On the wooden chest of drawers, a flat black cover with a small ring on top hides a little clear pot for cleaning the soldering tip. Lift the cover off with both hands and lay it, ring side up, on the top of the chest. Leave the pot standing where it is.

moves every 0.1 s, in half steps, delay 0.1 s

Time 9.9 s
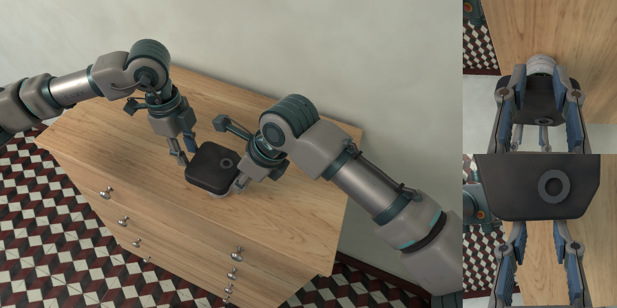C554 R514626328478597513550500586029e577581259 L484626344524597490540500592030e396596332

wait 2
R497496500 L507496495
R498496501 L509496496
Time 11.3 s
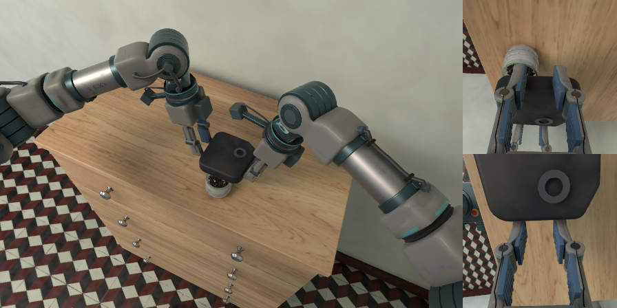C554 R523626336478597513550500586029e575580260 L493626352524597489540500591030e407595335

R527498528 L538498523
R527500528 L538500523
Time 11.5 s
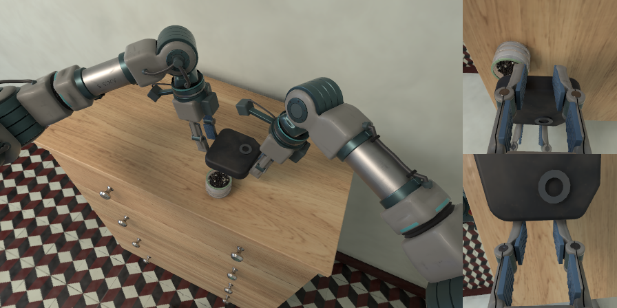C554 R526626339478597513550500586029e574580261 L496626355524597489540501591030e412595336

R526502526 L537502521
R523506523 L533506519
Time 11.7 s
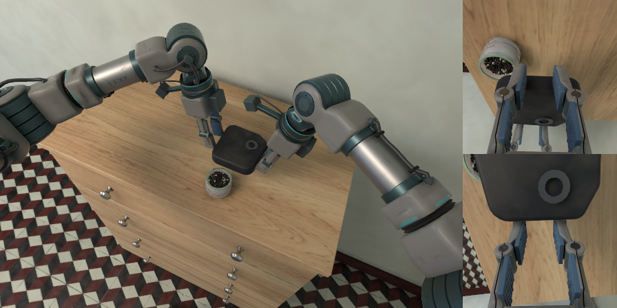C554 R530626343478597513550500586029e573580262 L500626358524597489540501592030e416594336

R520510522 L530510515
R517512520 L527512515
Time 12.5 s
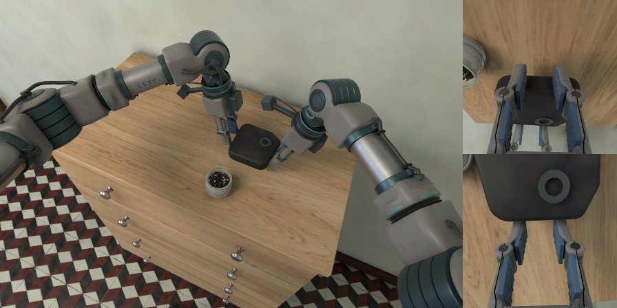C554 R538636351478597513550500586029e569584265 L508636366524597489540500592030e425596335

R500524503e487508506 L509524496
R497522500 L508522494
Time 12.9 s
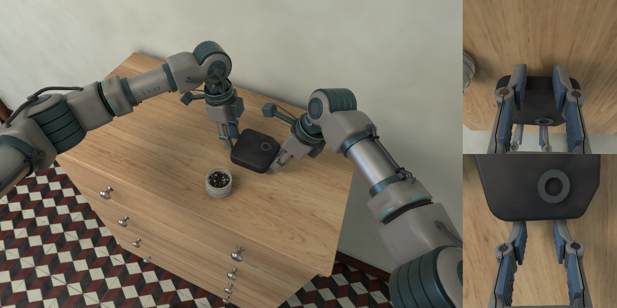C554 R539641351478597513550500586029e568586265 L509642367524596489540500592030e426598335

R494514499 L505516494
R494512499 L504512492
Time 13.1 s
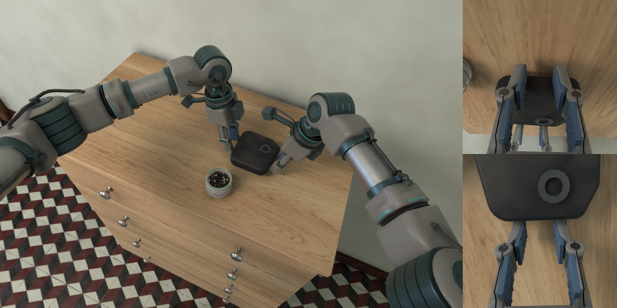C554 R539643351478597513550500586029e567587265 L509644367524596489540500592030e426599334

R494510499 L504508492
R494506499 L504506492
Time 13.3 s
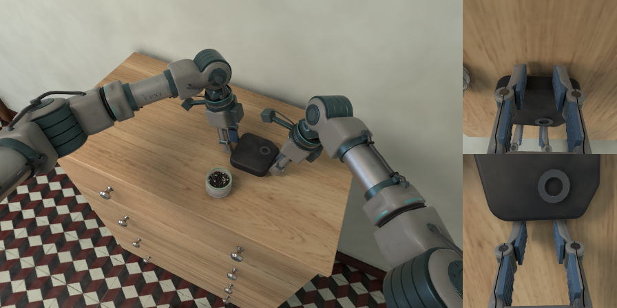C554 R539645351478597513550500586030e567588265 L509645367524596489540500592030e425600334

R496504498 L507504493
R496504498 L507504493
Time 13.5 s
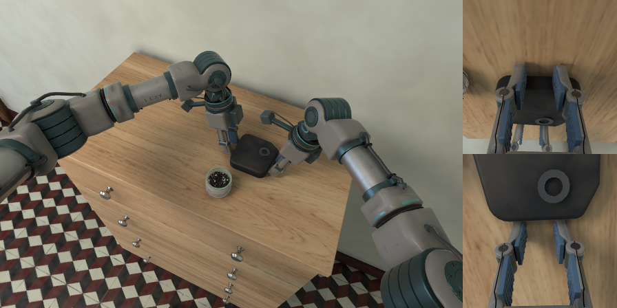C554 R539646352478597513550500586030e567588265 L509646367524596490540500592030e425600334

L507506493
hold
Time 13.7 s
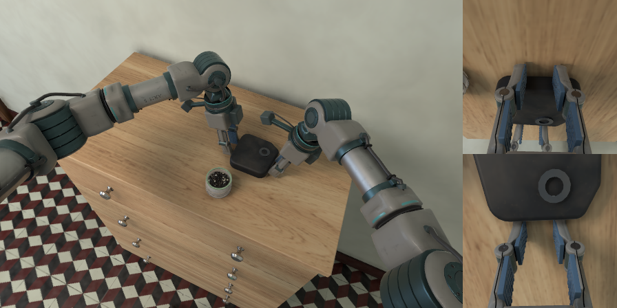C554 R539646351478597513550500587029e567589265 L509646367524596490540500592030e426600334

R494502499
hold
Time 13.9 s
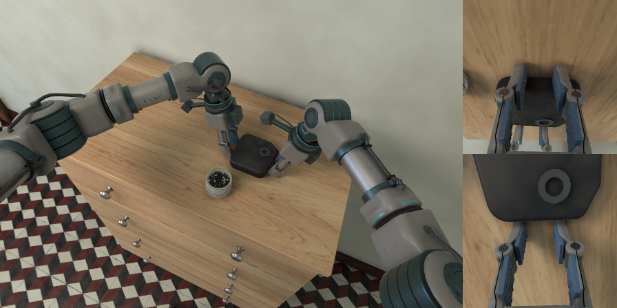C554 R539646351478597513550500586029e567589265 L509647367524596490540500592030e426600334

hold
R498500497 L504500495
R499500496 L501500494
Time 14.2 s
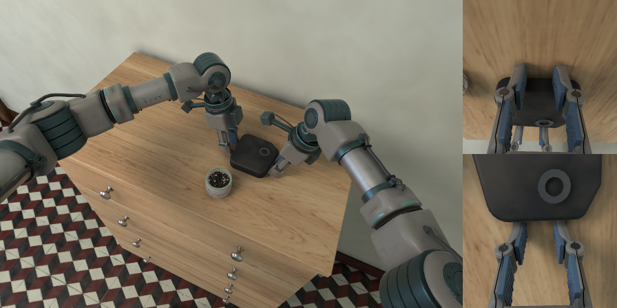C554 R539646351478597513550499586029e567589265 L509647367524596489540500592030e426600334

R505498494 L496498498
R512494489 L488494501
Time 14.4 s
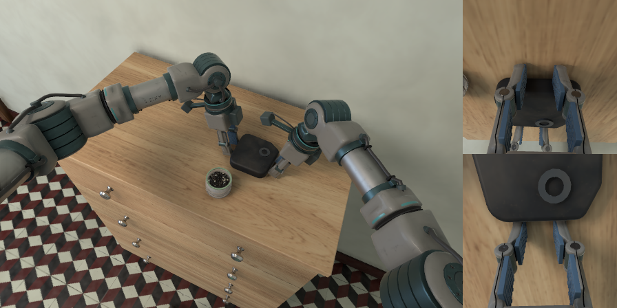C554 R539647351477596513550500586029e567589265 L509647367525596489540500591029e425601334

R520490486 L482490505
R523486484 L479486508
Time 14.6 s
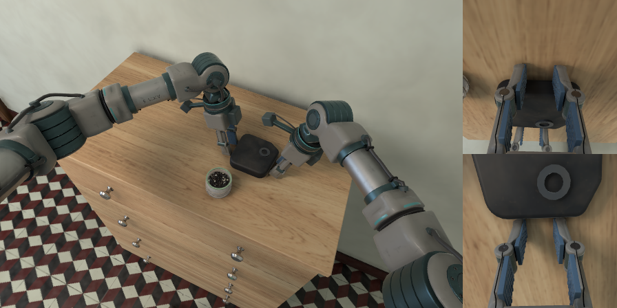C554 R541646351477596514550500586029e569589263 L507647368525596489541500591030e423600334

R523478481 L476478507
R522472482500500500510 L473470507500500500511
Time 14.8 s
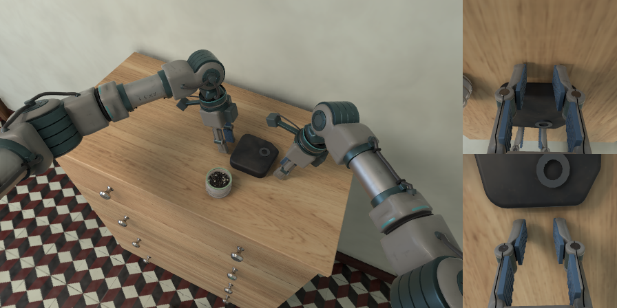C554 R543645349477596514550500586029e572588262 L505645369525596489540500591030e421599334

R521462481 L471460503
R518454477500500500530 L473454499500500500530
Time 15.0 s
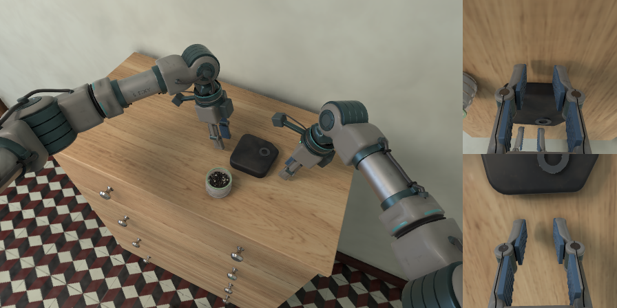C554 R546642347477596514550499586032e574587260 L502642370525596489540500591034e419598335

R516448474e522474487 L472446498
R514442471500500500526 L473440492500500500528
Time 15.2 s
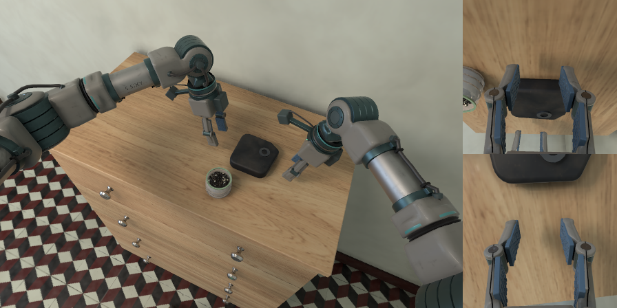C554 R547637345478596514550499586059e578584258 L498637370525596489540500592059e416596336

R510430469 L471432486
R506424464498498501529 L470426482500500500528
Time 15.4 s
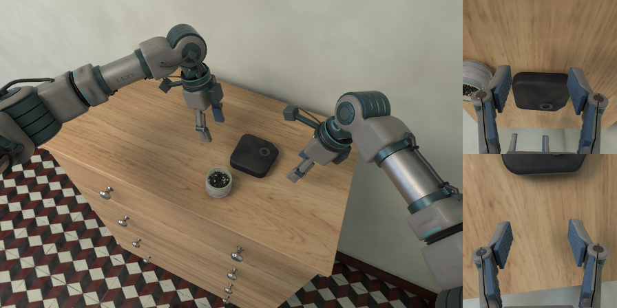C554 R549628341478596514551499586080e581581255 L494628370525596490540499592080e412593336

R501428463 L472428481
R500432466 L473432479
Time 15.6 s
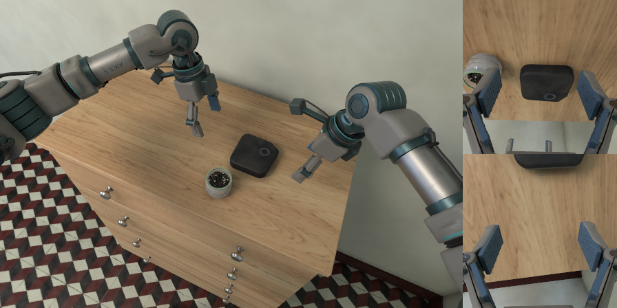C554 R549622338478596514550499587094e583578253 L492623368526596490540499592094e409590336

R499444471500500500500 L479442480
R498454477e509476491 L483454483
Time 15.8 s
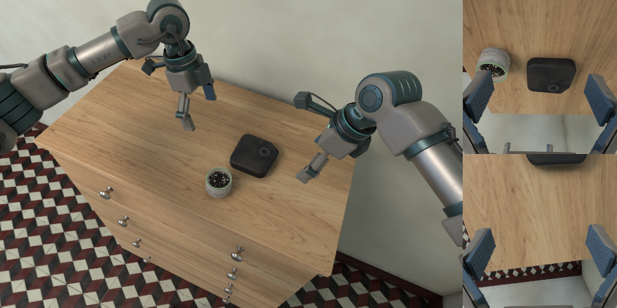C554 R549615335478596514550499587096e585575251 L489616366526596490540499592096e407588337

R499466481 L488468486
R501478487 L494478492
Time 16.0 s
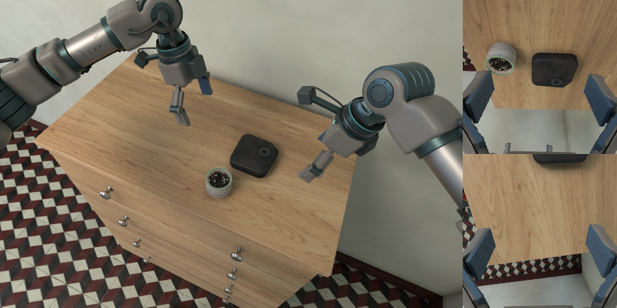C554 R549611333478596514550499587096e586573250 L487612365525596490540499592096e406586337

R500488493 L498488494
hold
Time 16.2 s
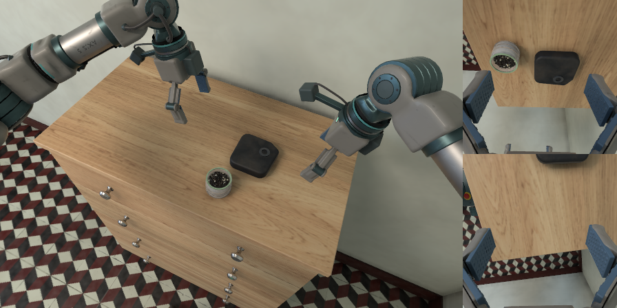C554 R549609332478596514550499587096e587572250 L487610364525596490540499592096e405586337

L500498497
hold
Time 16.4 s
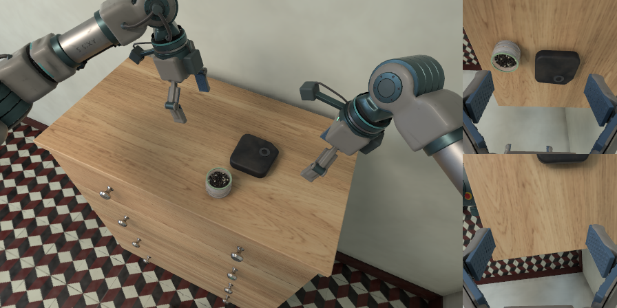C554 R549609332478596514550499587096e586572250 L486610364525596490540499592096e405586337

hold
hold
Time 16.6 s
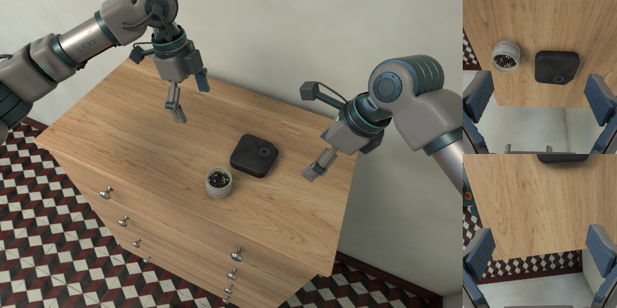C554 R549609332478596514550499587096e586572250 L486610364525596489540499592096e406586337

hold
hold
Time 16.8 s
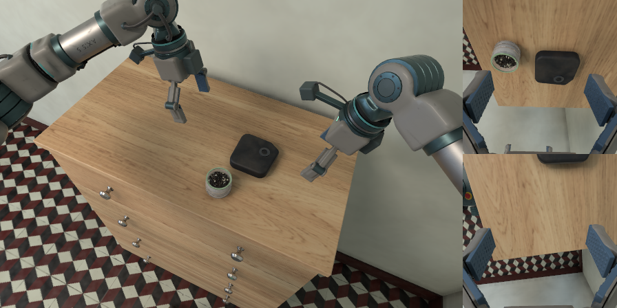C554 R549609332478596514550499587096e586572250 L486610364525596489540500592096e406586337

hold
hold
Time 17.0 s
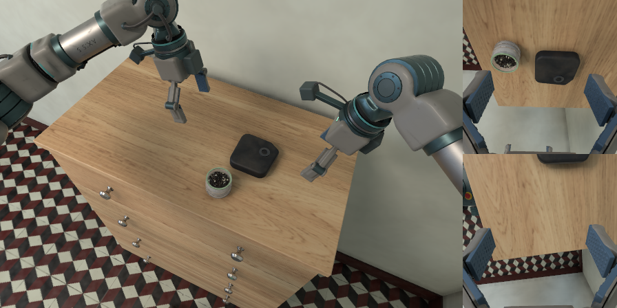C554 R549609332478596514550499587096e586572250 L486610364525596489540500592096e406586337

hold
hold
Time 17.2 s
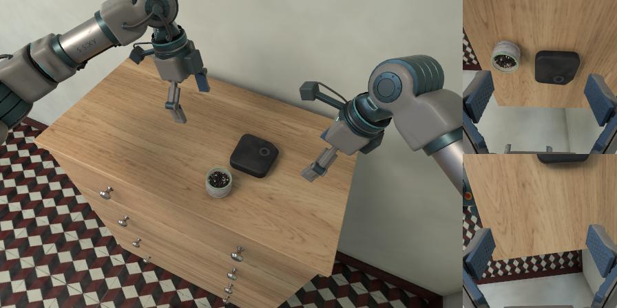C554 R549609332478596514550499587096e586572250 L486610364525596489540500592096e406586337

done
